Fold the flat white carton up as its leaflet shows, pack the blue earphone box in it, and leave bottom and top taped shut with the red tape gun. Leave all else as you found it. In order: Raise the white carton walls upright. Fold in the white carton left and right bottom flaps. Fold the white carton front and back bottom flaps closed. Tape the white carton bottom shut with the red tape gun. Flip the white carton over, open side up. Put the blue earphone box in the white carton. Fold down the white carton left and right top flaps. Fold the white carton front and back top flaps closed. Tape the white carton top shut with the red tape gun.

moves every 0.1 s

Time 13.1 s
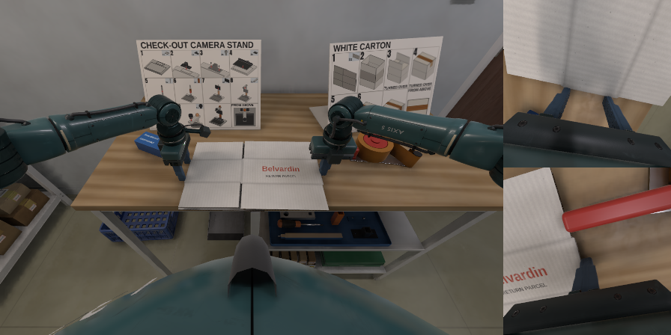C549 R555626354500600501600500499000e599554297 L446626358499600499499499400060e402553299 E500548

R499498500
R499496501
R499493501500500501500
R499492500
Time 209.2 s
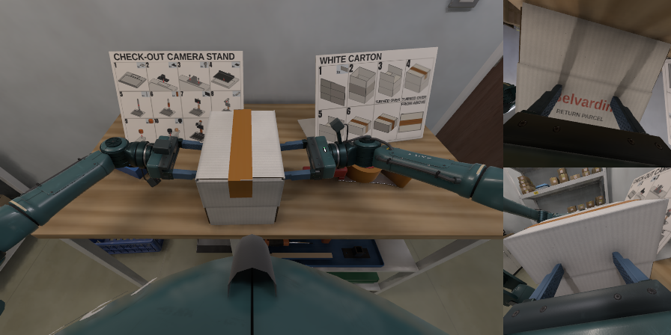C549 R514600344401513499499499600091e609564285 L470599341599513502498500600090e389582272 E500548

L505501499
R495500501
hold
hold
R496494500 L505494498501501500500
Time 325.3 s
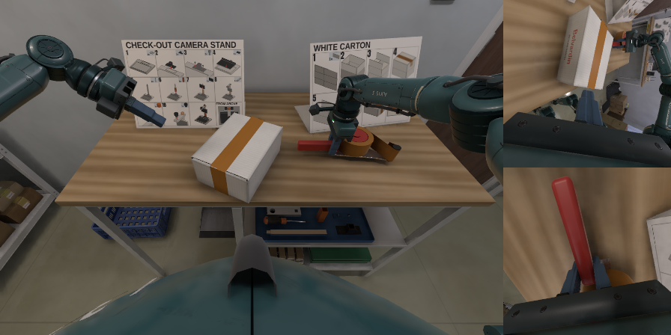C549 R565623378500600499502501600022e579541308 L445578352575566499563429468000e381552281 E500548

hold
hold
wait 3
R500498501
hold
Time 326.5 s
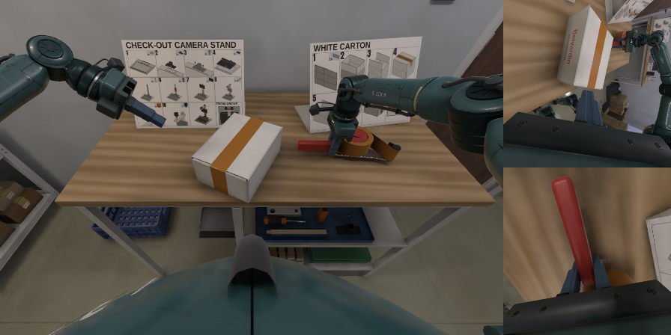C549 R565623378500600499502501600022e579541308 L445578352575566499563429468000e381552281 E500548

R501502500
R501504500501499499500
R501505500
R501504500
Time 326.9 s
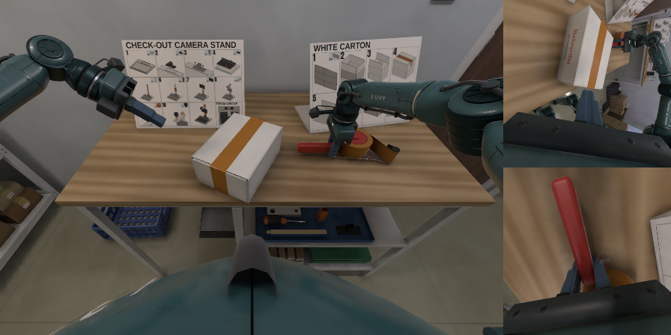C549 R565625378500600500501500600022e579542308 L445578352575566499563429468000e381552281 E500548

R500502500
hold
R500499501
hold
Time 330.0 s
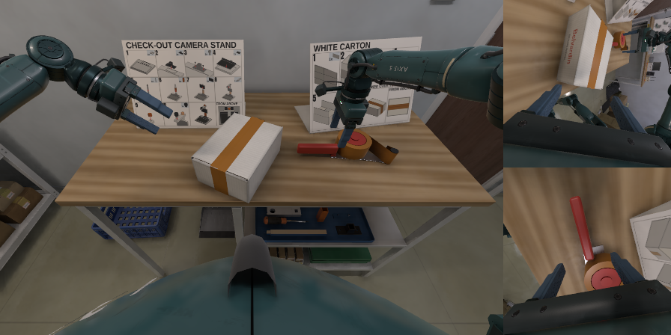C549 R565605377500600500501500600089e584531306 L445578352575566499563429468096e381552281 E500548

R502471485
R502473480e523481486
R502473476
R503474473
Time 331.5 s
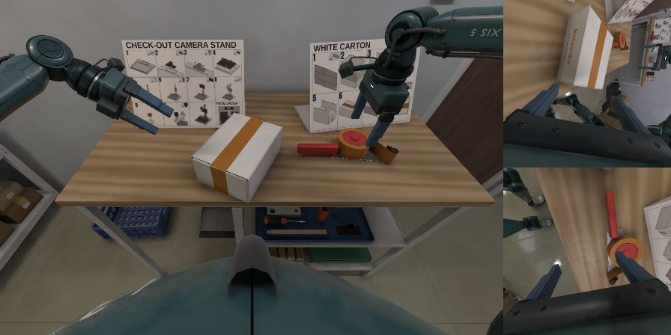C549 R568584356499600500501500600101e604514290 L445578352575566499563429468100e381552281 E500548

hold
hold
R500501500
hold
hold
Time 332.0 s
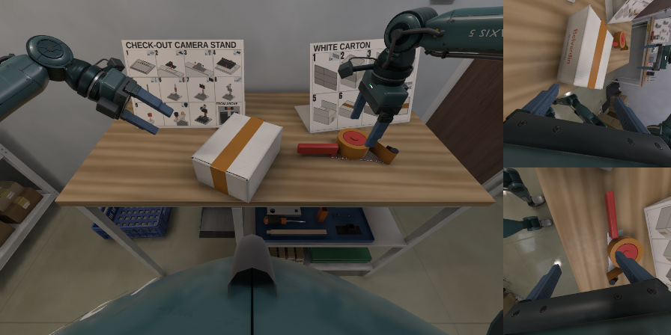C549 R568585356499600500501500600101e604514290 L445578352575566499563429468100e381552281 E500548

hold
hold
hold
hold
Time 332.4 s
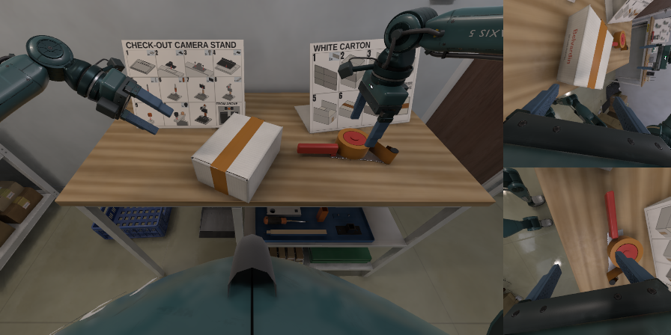C549 R568585356499600500501500600101e604514290 L445578352575566499563429468100e381552281 E500548

hold
hold
hold
hold
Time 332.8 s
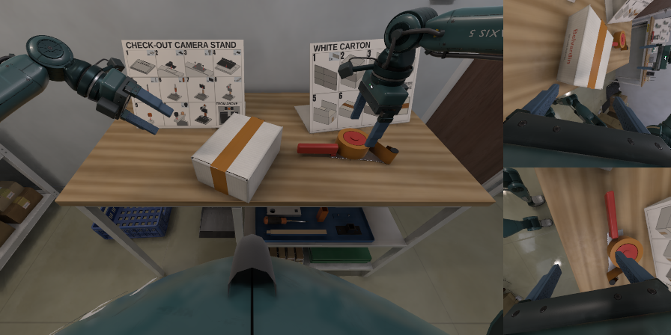C549 R568585356499600500501500600101e604514290 L445578352575566499563429468100e381552281 E500548

done
